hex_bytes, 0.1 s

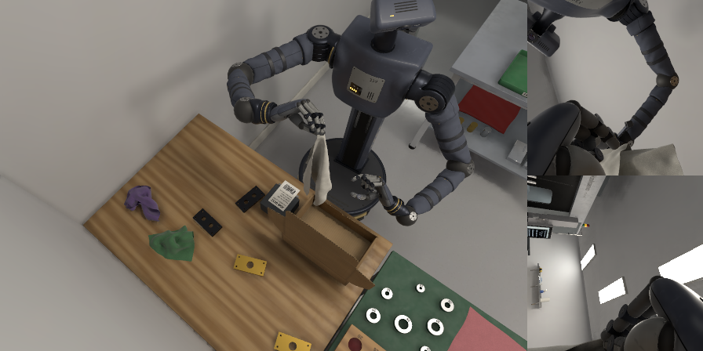R 112 796 523, 65 18 -74, 65 -63 42, 0, tips 12 43 124, 20 48 125, 4 49 127, -13 47 121, -27 49 110. L 263 1134 511, -98 -16 -6, -5 59 -81, 22, tips 15 -21 124, 15 -72 125, 6 -44 75, -10 -40 66, -21 -39 60. Base. Camera 1386, -4 89 44, 100 5 0

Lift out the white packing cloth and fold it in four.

7FC7FF8107FB804818FF98008008008008008008008008008008008008008008007FD80A7EB7D47F7742C52800800800800800800800800800800800800800800800800800800
